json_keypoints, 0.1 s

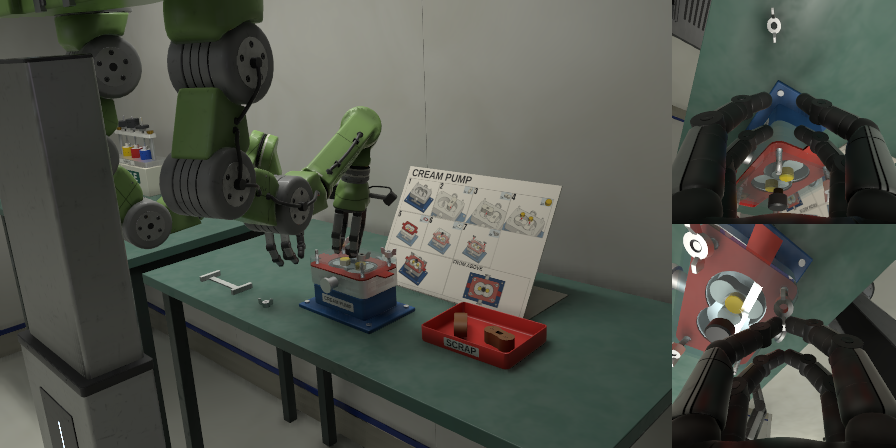R 437 -46 1023, -10 14 -99, -82 -58 0, 0, tips 18 -7 146, 18 8 146, -18 5 146, -18 -5 146. L 422 131 972, 9 -15 -98, 86 52 0, 22, tips 19 18 146, 18 -19 147, -18 -19 146, -18 19 147. Base. Camera -444 -1004 1465, 64 71 -29, 73 -68 -7
{"right": {"points": [449.0, -62.8, 1141.4, 445.1, -40.3, 1023.2, 428.7, -51.8, 1023.2], "thumb": [18.4, -6.6, 146.2], "index": [18.4, 7.5, 146.0], "middle": [-18.4, 5.2, 145.9], "ring": [-18.4, -5.1, 146.3]}, "left": {"points": [411.2, 149.4, 1090.2, 440.0, 142.1, 972.1, 404.3, 120.4, 972.1], "thumb": [18.5, 18.5, 146.0], "index": [18.4, -19.3, 146.9], "middle": [-18.4, -18.7, 146.5], "ring": [-18.4, 19.0, 147.0]}, "base": [0.0, 0.0, 0.000]}

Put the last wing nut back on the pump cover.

{"right": {"points": [447.4, -63.4, 1141.6, 443.9, -40.8, 1023.4, 427.6, -52.3, 1023.4], "thumb": [18.4, 7.0, 139.4], "index": [18.4, -12.7, 135.5], "middle": [-18.4, -14.5, 134.5], "ring": [-18.4, 15.8, 135.4]}, "left": {"points": [391.7, 161.4, 1046.4, 420.3, 155.2, 928.2, 385.9, 132.3, 928.3], "index": [18.4, -18.5, 146.8], "middle": [-18.4, -19.5, 147.3], "ring": [-18.4, 19.1, 147.0]}, "base": [-0.1, 0.0, 0.000]}
